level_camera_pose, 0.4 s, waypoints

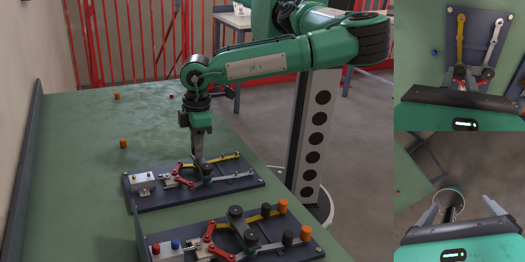R -87 253 1713, 1 100 0, 3 0 100, 110. L -2 468 780, 0 100 0, 24 0 -97, 29. Base. Camera 1397, 0 47 88, 100 0 0
R478563678501600500503500600110 L500617445500600500524500403029 B500500500

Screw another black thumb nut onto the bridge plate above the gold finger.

L500617445500600500436500423000
